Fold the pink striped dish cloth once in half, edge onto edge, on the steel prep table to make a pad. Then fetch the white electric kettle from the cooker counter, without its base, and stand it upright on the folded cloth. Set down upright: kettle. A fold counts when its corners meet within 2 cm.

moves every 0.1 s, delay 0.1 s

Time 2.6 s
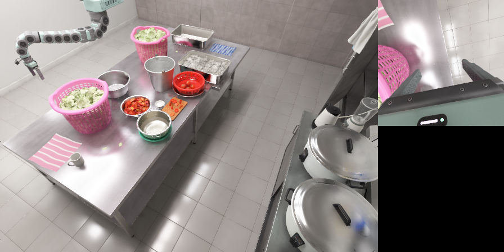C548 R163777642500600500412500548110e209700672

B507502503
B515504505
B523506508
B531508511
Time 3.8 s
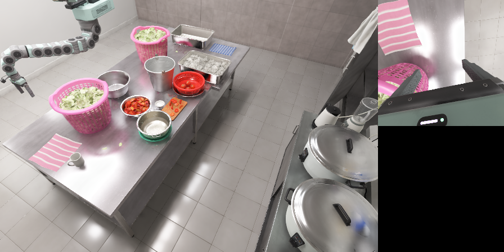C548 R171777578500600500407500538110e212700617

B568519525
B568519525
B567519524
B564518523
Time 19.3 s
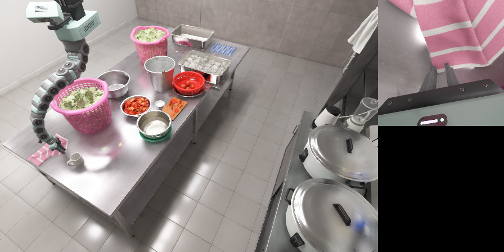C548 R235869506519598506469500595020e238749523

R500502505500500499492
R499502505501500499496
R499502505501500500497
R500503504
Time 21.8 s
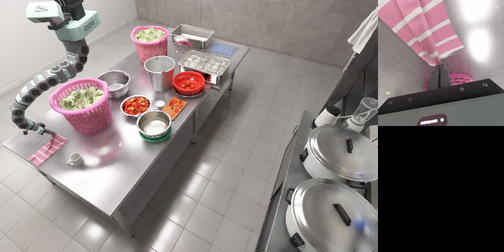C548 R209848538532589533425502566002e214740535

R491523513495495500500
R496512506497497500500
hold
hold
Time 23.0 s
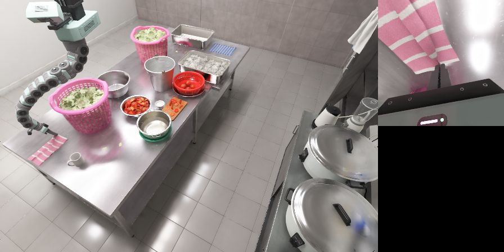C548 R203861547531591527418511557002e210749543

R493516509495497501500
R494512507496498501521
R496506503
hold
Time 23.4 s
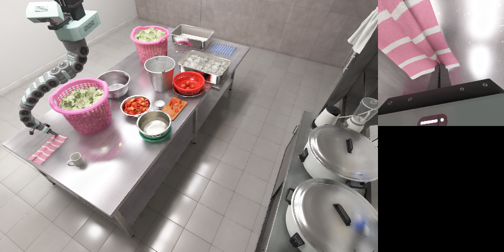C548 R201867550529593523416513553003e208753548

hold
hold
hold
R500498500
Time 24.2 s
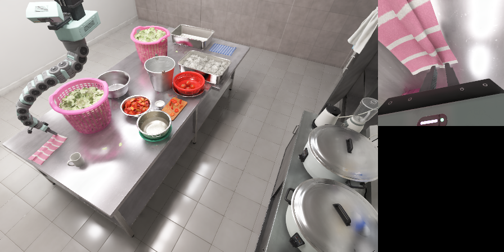C548 R200861550530592524416514552023e206749547

R501475463499496501500
R501488452496496505489
R503496448494495507500
R503498445493495509495
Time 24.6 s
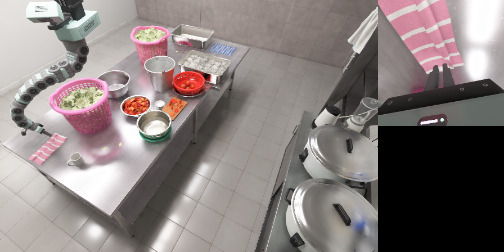C548 R200852534525594523413512547009e209741539

R502498445493495509500
R502499449493496508495
R502499460494497506500
R502500473496498505500
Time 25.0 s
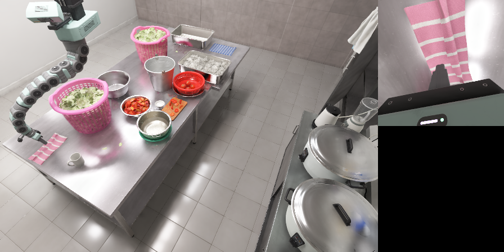C548 R201851512513598515409506540000e219740529

R500499486497499503500
R500499494
hold
hold
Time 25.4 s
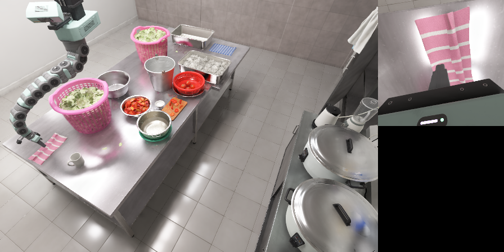C548 R201851507510599512408504539000e222739527

hold
R502512505499500502500
R505524511499500504500
R508534516499500505500
R506537514498500505500
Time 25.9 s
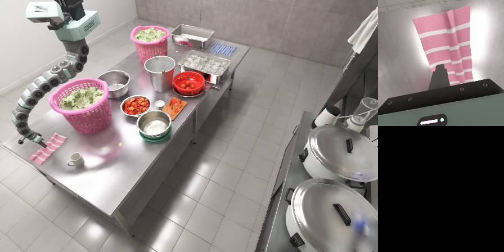C548 R202856509507599511408502539000e223741527

R504532509498500504500
R502523505
R500511499
R500505500
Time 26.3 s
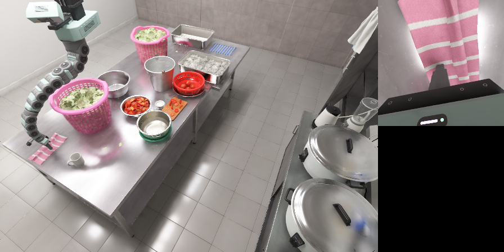C548 R204868513502600510408498539000e226750529

hold
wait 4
R500502500
hold
R499502501500500500514
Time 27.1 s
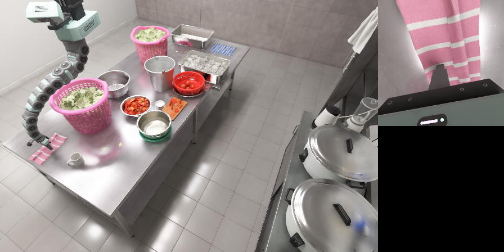C548 R204869512502600509408498539000e226752529

R496501502
R493501504501500500527
R492501504
R492501504500500500538
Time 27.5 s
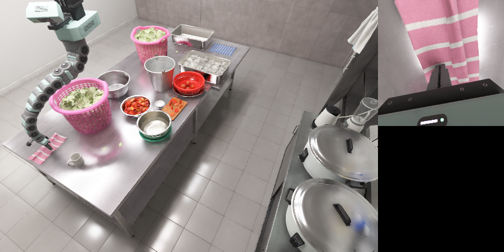C548 R202869513502600510408498539007e225752530

R493501504
R493501505500500500534
R493501504
R493501504501500500530
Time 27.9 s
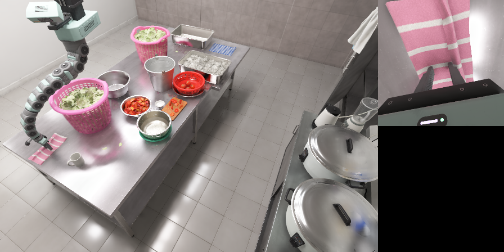C548 R198869514502600509408498539043e223753532

R493501504
R494501504500499500525
R493501504
R492501504500500500521
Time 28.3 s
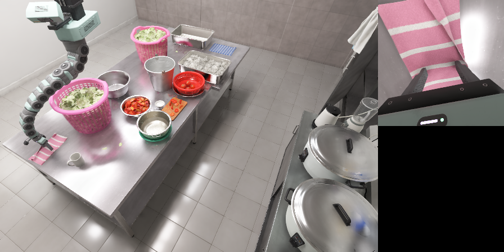C548 R196869516502600509408498538079e222754533

R492501504
R494501503
hold
hold
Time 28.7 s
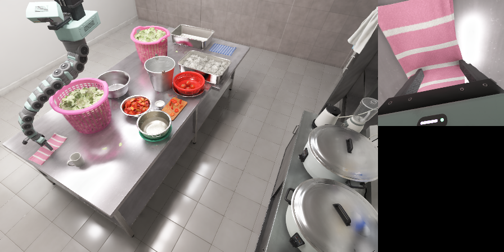C548 R193869517502600509408499539096e220755535

R500501501
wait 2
R500492501501500501490
R500482501501500501490
R500473498500500500460
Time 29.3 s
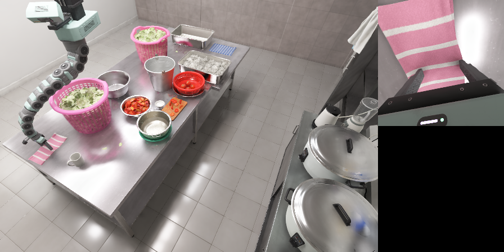C548 R193868518502600510408498539096e220754535

R499471498500500500460
R500480500500500500466
hold
hold
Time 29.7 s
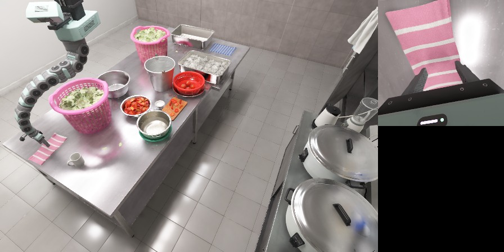C548 R193859517502600509408498539070e218741532

hold
hold
hold
hold
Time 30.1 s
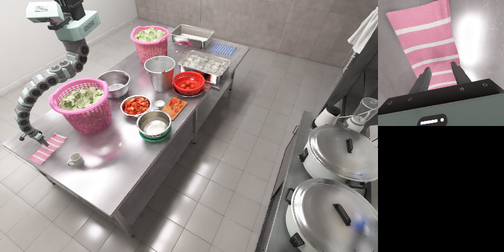C548 R193858517502600509408498539054e218741532

hold
hold
R499499499
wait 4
R500499498500501500500
R502497492499504500500
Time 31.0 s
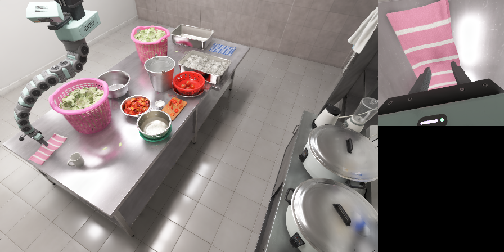C548 R193858517502600509408498539054e218741532

R504493484498507501500
R507489477497511502500e506490490
R509486470496515502500e506486489
R511482463495519502500e508484486
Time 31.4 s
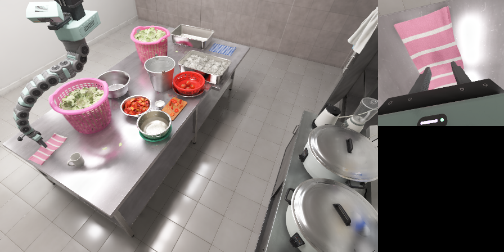C548 R194855511501600507412498547054e220739530

R513478458494522502500e510481484
R516474455493524502500e513477483
R517472456493525501500e514476484
R520470455492527500500e516475483
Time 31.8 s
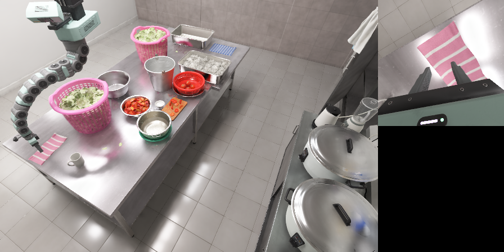C548 R199847494498600499430500572054e224731524

R520469455492528499500
R520468456492527499500e516475485
R519468459492526499500e515474486
R516468464492525498500e514475490
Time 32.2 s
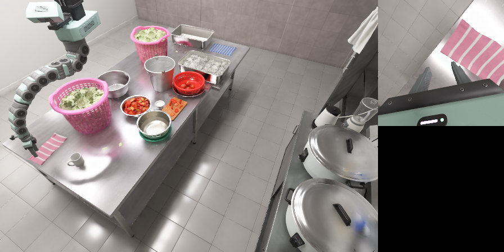C548 R208834476496599489463509592054e231720517

R519473469493523497500e514479491
R515476475494520497500
R513480480495517498500
R510481482495513498500
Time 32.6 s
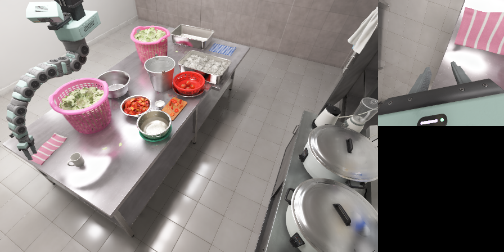C548 R215822463493598481496519598054e237711513

R508488488497509498500
R503494494498505499500
R501497497499502500500
hold
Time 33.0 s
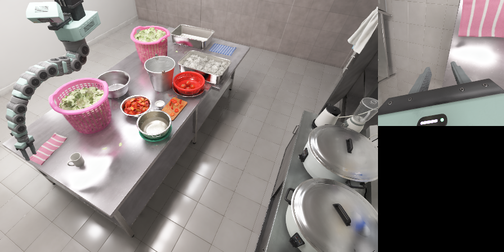C548 R218816457492597477510524597054e241707512

hold
hold
R499504509501496498497
R498509521502491497491
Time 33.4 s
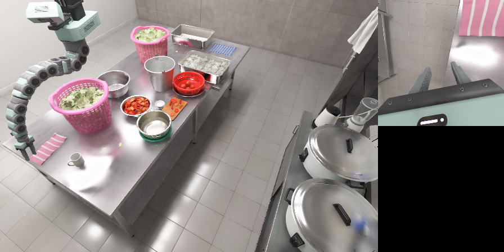C548 R218816458492597477510524597054e241707512

R495513532503486496500
R495516538503482494486
R495517542504481493500
R494517542504481494495
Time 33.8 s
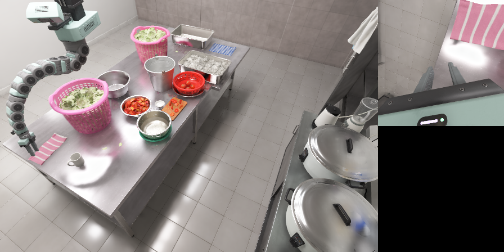C548 R216822471504598480491520597040e233707517

R495516540504481494500
R494517541504481494494e482518518
R494517542505482494500e488521517
R495518543505482494495e493523516
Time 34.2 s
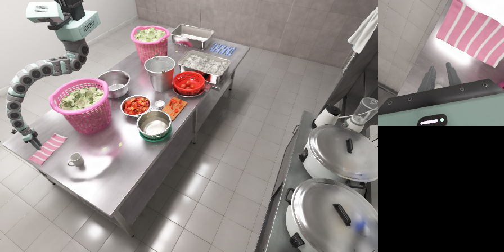C548 R214829488516598487466518593029e223712525

R494519545505481494500e495526514
R494517543504481494495e496525513
R494518543505481495500e493522510
R493517543505481495495e489520508
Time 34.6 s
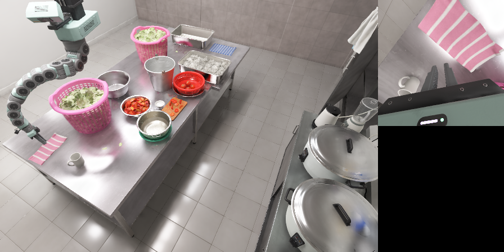C548 R211836506527596499445516582019e219722531

R494516543505481494500
R493517543504481494495
R493518543504482494500
R492517543504482495500
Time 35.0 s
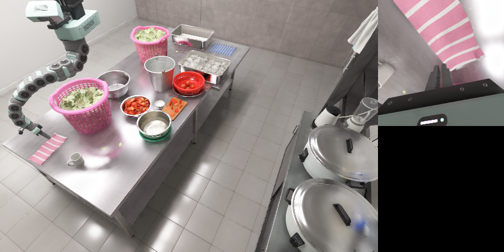C548 R209843524533594512426518565008e214731535

R494517544504481495500
R492518541504482497492
R492525535504486504500
R496531526502490511500
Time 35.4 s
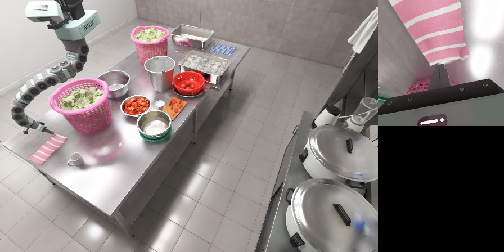C548 R205851542533591526413519545000e211740540

R499531512500494516500
R500530503499498516500e528509494
R502527499499500511500e526519494
R501523500499501506500e518521499
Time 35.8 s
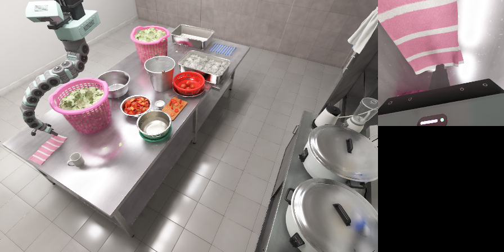C548 R205864546514595529408502539000e218745539

R498513499e508513500
Re503504500
hold
hold
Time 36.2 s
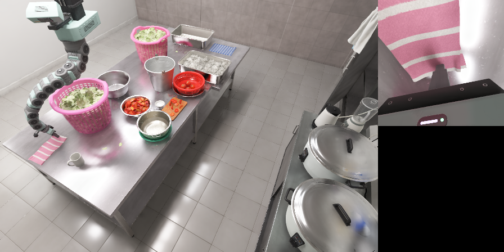C548 R205868546511595528408499539000e223750538

hold
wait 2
R501500501
hold
R501500500
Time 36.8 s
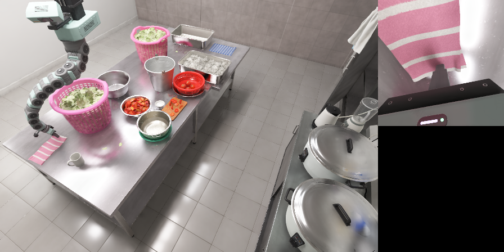C548 R205868547510596528408499539000e223750538

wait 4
R500501500
R500502500
R500502500
R498502501500500500513
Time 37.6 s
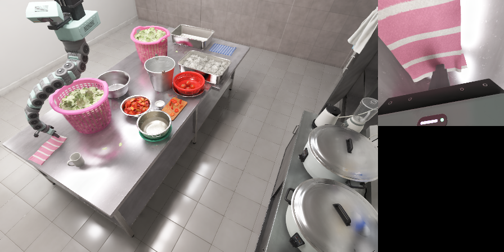C548 R205869546511596528408499539000e223751538

R496502502
R493502504500500500526
R492501504
R491501504500500500540
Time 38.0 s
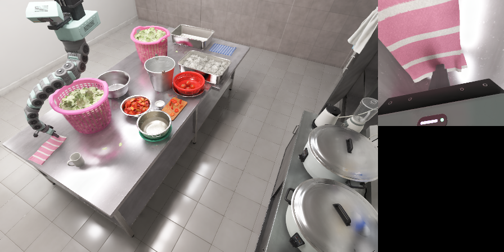C548 R203869547511595528408499539000e222751539

R492502504
R492502503500500501540
R493502503
R494501503500500500536
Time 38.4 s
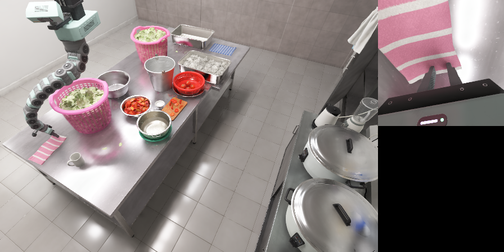C548 R200869549510595528408499539035e221752540

R494501504
R496502503
hold
R500501500
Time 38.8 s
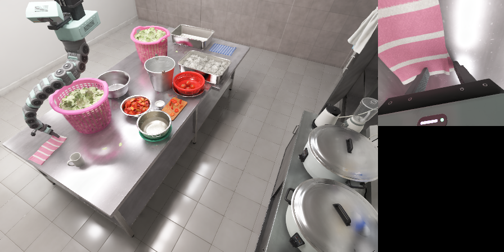C548 R197869550511595528408499539066e219753542

hold
hold
R500492500500500501495
R500482500500500501490
R501474498500500500488
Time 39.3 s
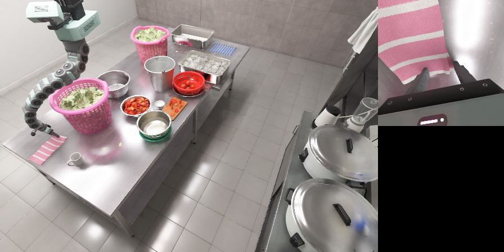C548 R197868550511595528408499539067e219752542

R500473500
R499481499
R500493500
hold
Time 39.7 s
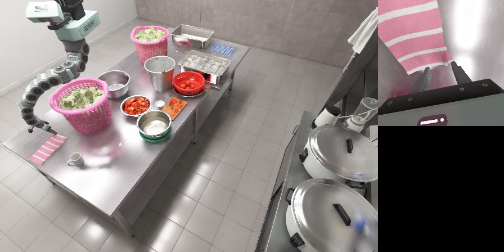C548 R197858549510596527408499539055e218741542

hold
hold
hold
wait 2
R497499498501501501500
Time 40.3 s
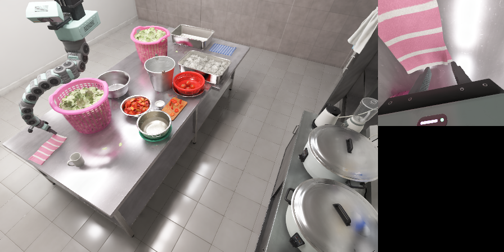C548 R197858550510596528408499539055e218741541

R493498494501501503500
R488496489501502505500e503500493
R483495484501504507500e501501491
R478493478501505508500e502503488
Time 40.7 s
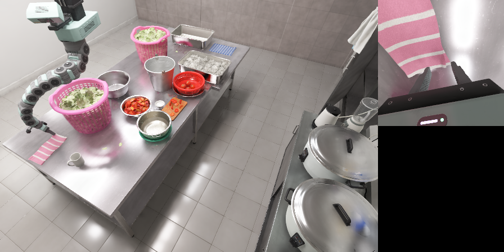C548 R194857547506596529409494541055e219742540

R478492470501506510500e505504484
R480494466500506512500e508505482
R482490457498507513500e511504480
R487489449497509513500e515506481
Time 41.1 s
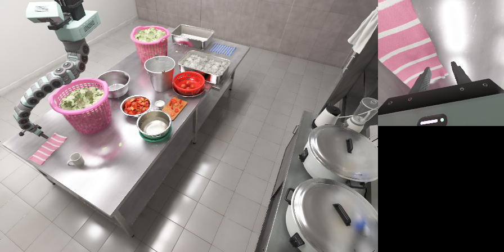C548 R185854534495595529415480549055e221743534

R495491444495510513500e517508479
R504491438493510512500e521509480
R514490434491511511500e524508481
R523489430489512510500e526507483
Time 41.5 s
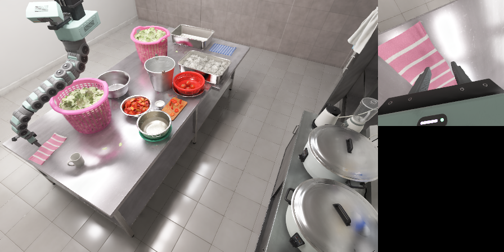C548 R185849510483595524427471562055e228747526

R535489432488512507500e528506485
R544488434486513505500e530505486
R552484434484514502500e532505488
R558481439484515499500e532505493
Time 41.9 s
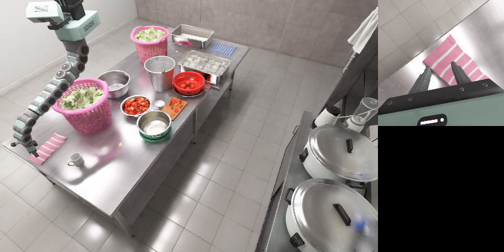C548 R200844482477597511444477579055e240750519

R562479446484515497500e532507497
R563477454485515495500e530504500
R563475461486515493500e528501502
R558472466486515492500e525500502
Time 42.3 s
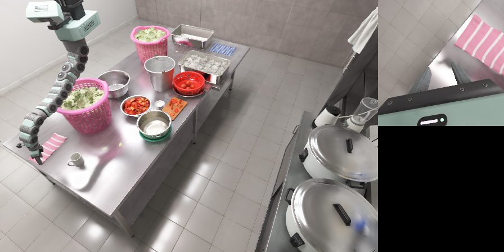C548 R226834460482598495462498593055e253751516

R553473473488514491500e522498503
R547475480490512491500e518496503
R538476484492511491500
R531479487494509492500
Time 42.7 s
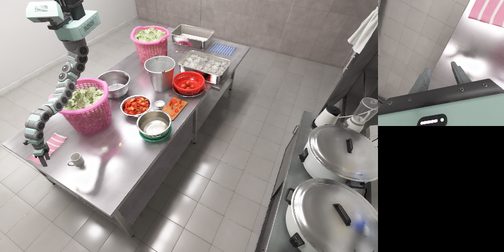C548 R247823450491598481482517597055e263750518

R523484492495506494500
R515489495497504496500
R508496499499502498500e501497501
hold
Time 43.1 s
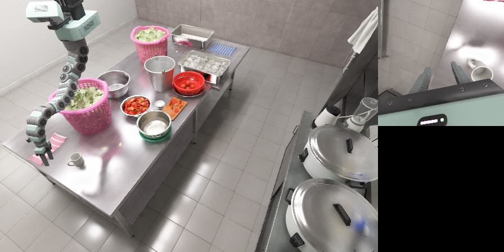C548 R256816446496597475492524597055e268749519

hold
hold
hold
hold
hold
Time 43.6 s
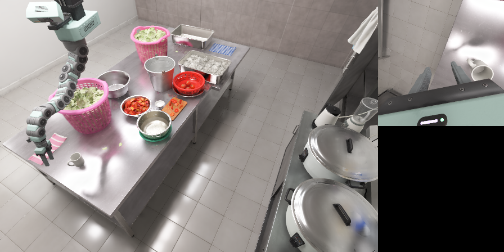C548 R256816447496597476492524597055e267749519

hold
R499502501501499500500
R496506503502497501500
R492511505503495502500
R488515509504493503500
R485519512506491504500
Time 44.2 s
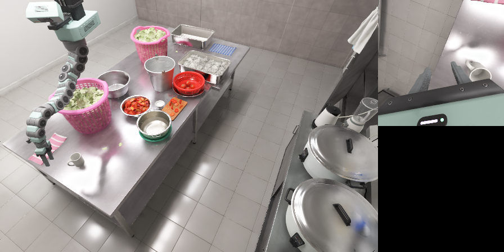C548 R255819448496597478488521597055e266749518

R482523516508489504500e489502496
R478525519509487504500e487503496
R475527524510485504500e484501498
R473530530512484503500e483501497
